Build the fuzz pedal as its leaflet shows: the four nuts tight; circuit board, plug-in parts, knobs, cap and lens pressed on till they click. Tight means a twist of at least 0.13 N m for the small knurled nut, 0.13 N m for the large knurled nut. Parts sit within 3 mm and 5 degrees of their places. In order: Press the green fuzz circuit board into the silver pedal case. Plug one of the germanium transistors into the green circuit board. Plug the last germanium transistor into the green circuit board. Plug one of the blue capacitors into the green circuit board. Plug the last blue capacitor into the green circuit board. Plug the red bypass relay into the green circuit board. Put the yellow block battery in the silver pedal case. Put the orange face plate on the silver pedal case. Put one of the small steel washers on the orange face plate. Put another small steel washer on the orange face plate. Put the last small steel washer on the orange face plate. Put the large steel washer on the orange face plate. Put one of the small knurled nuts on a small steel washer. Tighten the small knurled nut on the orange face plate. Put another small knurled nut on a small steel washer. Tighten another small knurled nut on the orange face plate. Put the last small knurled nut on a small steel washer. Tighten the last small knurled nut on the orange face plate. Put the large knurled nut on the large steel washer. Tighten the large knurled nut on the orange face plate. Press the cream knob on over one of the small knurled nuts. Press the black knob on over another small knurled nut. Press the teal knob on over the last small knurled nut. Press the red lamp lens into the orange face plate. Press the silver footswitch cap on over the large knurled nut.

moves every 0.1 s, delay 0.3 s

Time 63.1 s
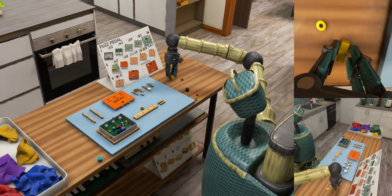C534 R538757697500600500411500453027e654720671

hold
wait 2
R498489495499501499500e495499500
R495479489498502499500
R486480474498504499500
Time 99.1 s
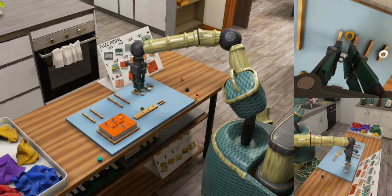C534 R487747644500600501570500572015e606670634

R476490436e476489472
R476491437e475491471
R477491439e475493470
R479491445e477494473
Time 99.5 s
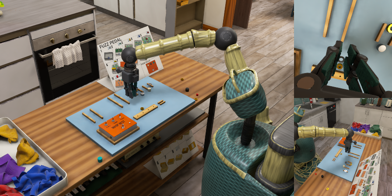C534 R476742613500600500570499572015e594662619

R481492452e480495476
R485495462e483497480
R489498469e487499484
R493504481e491501492
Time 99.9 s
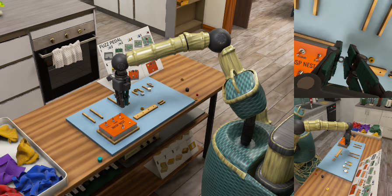C534 R467738589500600500570499572015e584659607

R497508491e495502498
R499508498
hold
hold
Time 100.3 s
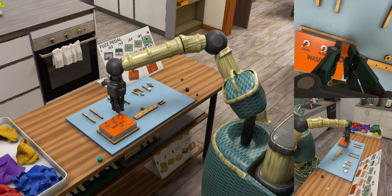C534 R464740580500600500570500572015e580659602

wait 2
R500501500
R500503500
R500506500
R500508500
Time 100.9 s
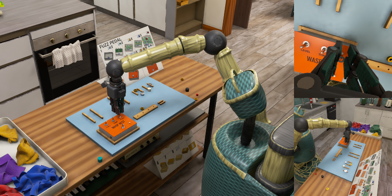C534 R464741580500600500570500572015e580659602

R500509500
R500509500
R500508499
R500505499
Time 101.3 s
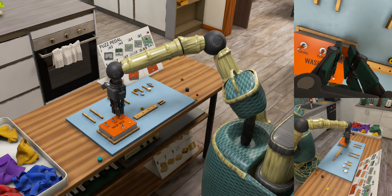C534 R464743580500600500570500572015e579660602

hold
hold
hold
R500500500500500500514
